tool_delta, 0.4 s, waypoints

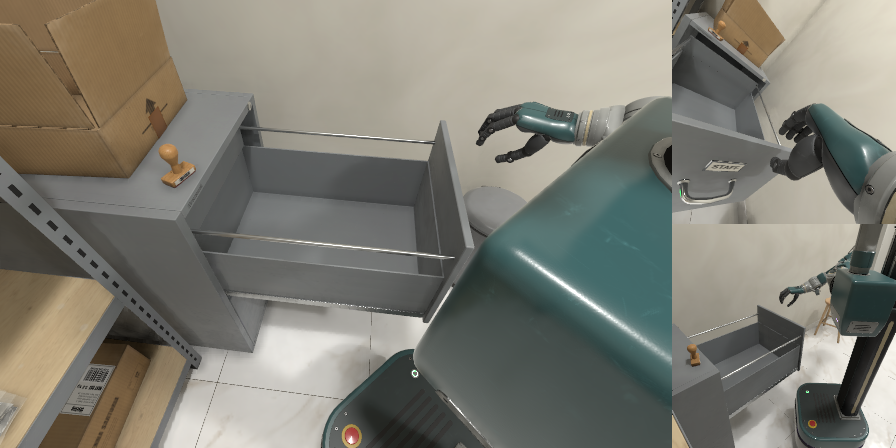R 326 366 522, -40 85 35, -74 -52 42, 39, tips 15 20 124, 21 74 126, 4 74 125, -12 75 122, -28 76 110. Camera 1113, 1 76 65, 100 -2 0

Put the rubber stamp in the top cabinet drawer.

R551628539500508494499t500500500i500500500m500500500r500500500l500499500
